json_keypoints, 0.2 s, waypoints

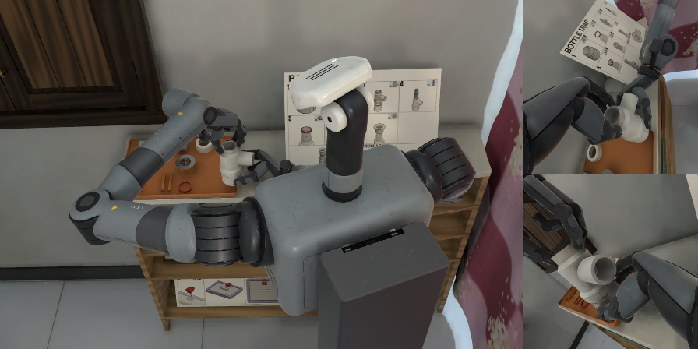R 547 75 62, 18 94 -30, 98 -18 0, 51, tips 17 12 124, 27 80 125, 6 79 125, -14 42 57. L 550 87 169, 1 1 -100, -30 95 1, 32, tips 16 -22 123, 26 -72 125, 6 -70 124, -13 -40 62. Base. Camera -551 308 1325, 63 -18 -75, -33 -94 -6
{"right": {"points": [525.5, -37.6, 98.1, 511.7, 81.4, 61.7, 581.5, 68.3, 61.8], "thumb": [16.6, 11.6, 123.8], "index": [26.5, 79.7, 124.6], "middle": [5.6, 78.6, 124.5], "ring": [-13.5, 42.5, 56.8]}, "left": {"points": [548.7, 85.9, 289.3, 541.6, 112.3, 169.5, 557.4, 62.5, 169.0], "thumb": [16.2, -22.4, 123.4], "index": [25.8, -72.4, 124.6], "middle": [5.6, -70.0, 124.1], "ring": [-13.2, -40.4, 61.6]}, "base": [0.0, 0.0, 0.000]}

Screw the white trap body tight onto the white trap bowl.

{"right": {"points": [526.0, -38.5, 98.9, 519.5, 79.1, 62.5, 574.8, 68.7, 62.6], "thumb": [21.9, 50.2, 113.7], "index": [24.6, 60.8, 121.6], "middle": [5.6, 60.5, 119.4], "ring": [-13.3, 41.7, 57.3]}, "left": {"points": [548.8, 85.2, 289.1, 552.0, 104.4, 169.2, 546.2, 67.7, 169.0], "thumb": [18.2, -39.4, 119.4], "index": [24.8, -61.4, 122.6], "middle": [5.6, -61.0, 122.1], "ring": [-13.2, -40.4, 59.4]}}
